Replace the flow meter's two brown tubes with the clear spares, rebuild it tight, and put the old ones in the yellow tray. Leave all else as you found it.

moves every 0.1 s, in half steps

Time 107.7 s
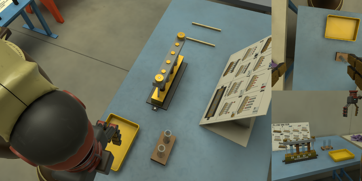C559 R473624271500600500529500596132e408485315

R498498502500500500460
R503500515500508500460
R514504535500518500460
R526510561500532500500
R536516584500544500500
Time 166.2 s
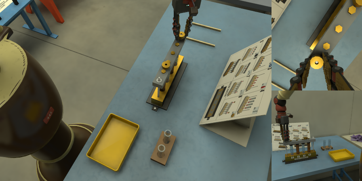C559 R539659412500600500404500473029e457530379

R496494499500382500500
R496494499500382500500
R496494499500382498500
R496494499500384498500
R496494499500384500500
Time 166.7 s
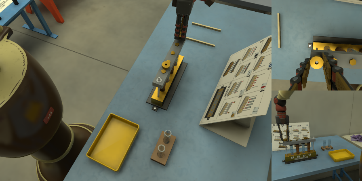C559 R539659412500600500475500403029e457530379

R496494499500390500515
R496494499500430498513
R496494499500472498500
hold
hold
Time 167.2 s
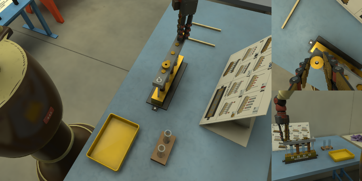C559 R538659412500600500517500402033e456530379

R496494499
hold
hold
R498496498500508500500
R496496497500546500500
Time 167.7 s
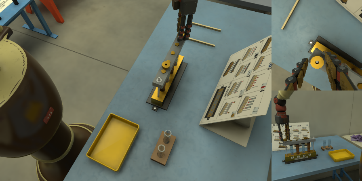C559 R538659412500600500512500401042e456530379

R496496499500588500500
R496496499502612500500
R496496499502618500500
R496496497500618500500
R496496497500616500500
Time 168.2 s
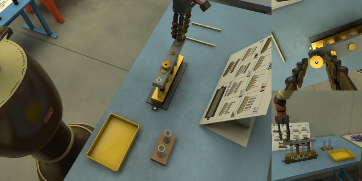C559 R538659412500600500430500428042e456530379

R498496498500616500500
R496496497500616500500
R496496499500616500500
R496496499502616500500
R498496498502618500500
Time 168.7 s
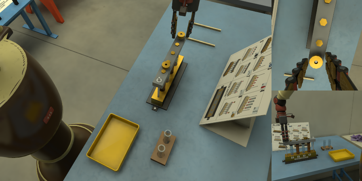C559 R538659412500600500406500534042e457530379

R498496498500618500500
R496496497500616500500
R496496499500616500500
R496494497500616500500
R496494499500616500500
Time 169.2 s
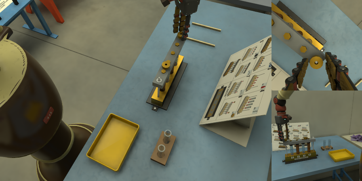C559 R538659412500600500482500598042e457530379

R496496499502616500500
R496496499502616500500
R496496497500616500500
R496496497500618500500
R496496497500618500500
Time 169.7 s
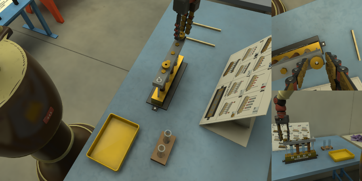C559 R538659412500600500576500565042e457530379

R496496497502616500500
R498496500500616498500
R496496499500616500500
R496496499500616500500
R496496497502616500481
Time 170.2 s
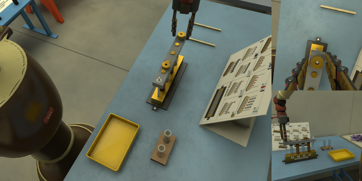C559 R538659412500600500597500478042e457530379

R496496497500616498500
R496494497500610500500
R496494499500570500500
R498496500500528500500
hold
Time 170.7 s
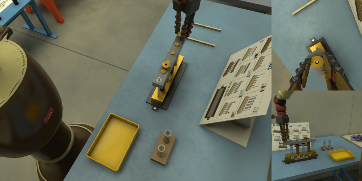C559 R538659412500600500557500418030e457530379

hold
hold
R498498500500500498492
hold
hold
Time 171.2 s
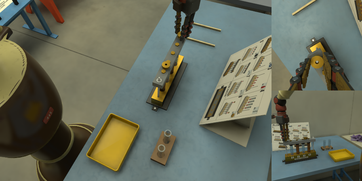C559 R538659412500600500557500418029e457530379

R498498500500454500500
R498496500500406500500
R498496500500384500500
R498496500500382498500
R498496500500382498500
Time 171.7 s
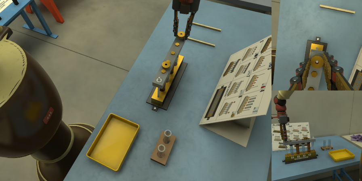C559 R538659412500600500599500487029e457530379

R498496502500382500500
R496496501500382500500
R496496501500380500500
R496496501500380500500
R496496501500382500500
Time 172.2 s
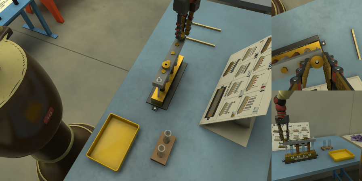C559 R539659412500600499569500572029e457530379

R496496501500382500500
R496496501500382500500
R496496501500382500500
R494496501500382500500
R494496501500380500500
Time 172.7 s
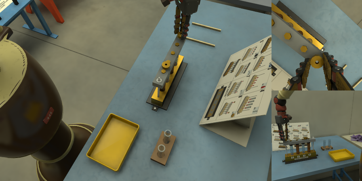C559 R539659412500600500463500593029e456530379

R494496501500380500500
R494496501500382500500
R494496501498382500500
R494496501498382500500
R494496499498382500500
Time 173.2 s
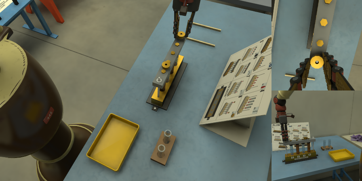C559 R539659412500600500401500514029e457530379

R494496499500382500500
R494496499500382500500
R494496499500382500500
R494496499500380500500
R494496499500380500500
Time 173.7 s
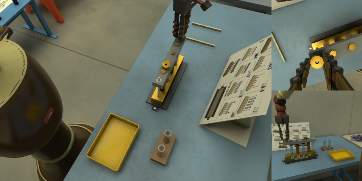C559 R539658412500600500438500421029e457530379

R494496499500382500500
R494496499500382500500
R496496499500390500515
R496496499500428500513
hold
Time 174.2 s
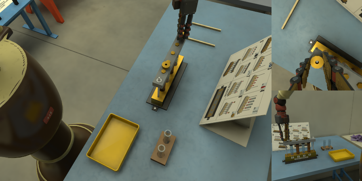C559 R538658412500600500517500401029e457530379

hold
hold
hold
R497496495500508498500
R497496495500546498500
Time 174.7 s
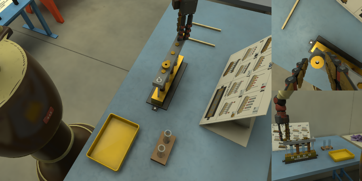C559 R538659412500600500512500401042e456530379

R496496497500588500500
R498494500500612500500
R498496500500616500500
R496496499500616500500
R496496497502616500500
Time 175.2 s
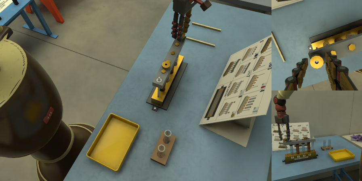C559 R538659412500600500424500435042e457530379

R496496497502618500500
R496496497500618500500
R496496499500616500500
R498496500500616500500
R496496497500616500500
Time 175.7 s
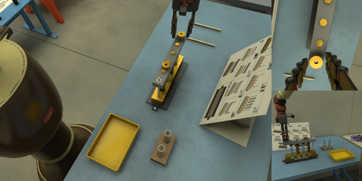C559 R538659412500600500406500534042e456530379

R496496497500616500500
R496496499500616500500
R496496499500616500500
R496496497502616500500
R496496497502618500500
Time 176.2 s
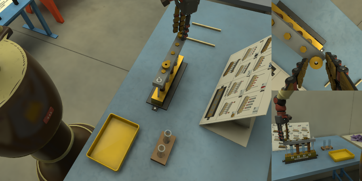C559 R538659412500600500471500596042e457530379

R496494497500618500500
R498494500500616500500
R498496500500616500500
R496496497500616500500
R496496497500616500500
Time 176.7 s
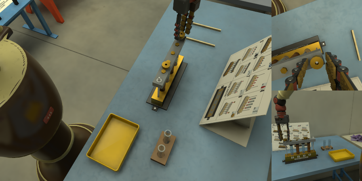C559 R538659412499600500575501566042e457530379

R496496499502616498500
R496496499502618498500
R496496497500618500500
R498494498500616500500
R498496500500616500481
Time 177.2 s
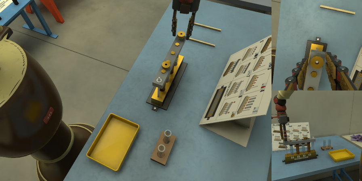C559 R538659412500600500597500478042e457530379

R496496499500616500500
R496496499500608500500
R496496499500570498500
R496496497500528498500
R496496497
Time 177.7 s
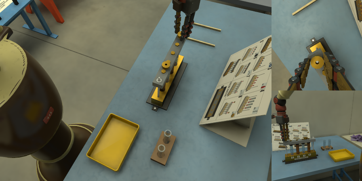C559 R538659412500600500558500418033e456529379

hold
hold
hold
R496494499500456500492
R496494499500412500500
